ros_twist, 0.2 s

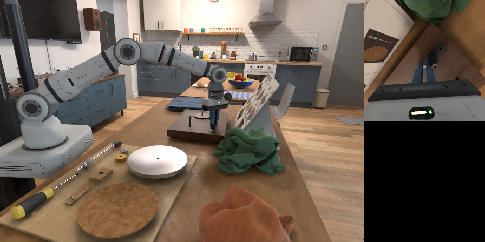R 753 158 62, 0 0 -100, -83 -56 0, 8. Base. Camera 649 -790 401, -4 94 -33, 100 5 2

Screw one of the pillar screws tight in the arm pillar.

twist: {linear: {x: 0.000, y: -0.001, z: 0.003}, angular: {x: 0.00, y: 0.01, z: -0.96}}
gripper: {position: 0.006}
cmd_vel: {linear: {x: 0.000, y: 0.000}, angular: {z: 0.00}}
